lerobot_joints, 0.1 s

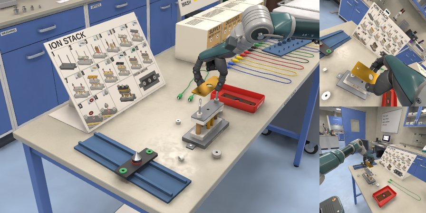R joints 91 95 -83 126 -112 67 -136, 447 -366 175, 4 0 -100, 99 -16 4, 39, tips 15 19 124, 23 73 126, 6 73 126, -10 42 56, -22 42 51. Torso joints 676. Base. Camera 167 528 636, 38 -78 -50, -90 -44 0
{"j1.pos": 91.1, "j2.pos": 94.7, "j3.pos": -82.7, "j4.pos": 125.7, "j5.pos": -111.6, "j6.pos": 67.4, "j7.pos": -135.6, "grip.pos": 41, "thumb_x.pos": 15.0, "thumb_y.pos": 18.7, "thumb_z.pos": 124.3, "index_x.pos": 23.3, "index_y.pos": 72.8, "index_z.pos": 125.6, "middle_x.pos": 5.9, "middle_y.pos": 72.5, "middle_z.pos": 125.5, "ring_x.pos": -10.4, "ring_y.pos": 42.4, "ring_z.pos": 56.3, "little_x.pos": -21.7, "little_y.pos": 41.7, "little_z.pos": 51.4, "t1.pos": 675.9, "forward.pos": 0.0, "left.pos": 0.0, "turn_left.pos": 0.0}

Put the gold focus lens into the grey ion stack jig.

{"j1.pos": 89.7, "j2.pos": 95.8, "j3.pos": -83.6, "j4.pos": 124.9, "j5.pos": -112.4, "j6.pos": 64.9, "j7.pos": -136.6, "grip.pos": 25, "thumb_x.pos": 15.1, "thumb_y.pos": 36.7, "thumb_z.pos": 120.3, "index_x.pos": 22.5, "index_y.pos": 63.5, "index_z.pos": 124.3, "middle_x.pos": 5.7, "middle_y.pos": 63.5, "middle_z.pos": 123.0, "ring_x.pos": -10.4, "ring_y.pos": 43.4, "ring_z.pos": 55.3, "little_x.pos": -21.1, "little_y.pos": 40.8, "little_z.pos": 52.2, "t1.pos": 675.9, "forward.pos": 0.0, "left.pos": 0.0, "turn_left.pos": 0.0}
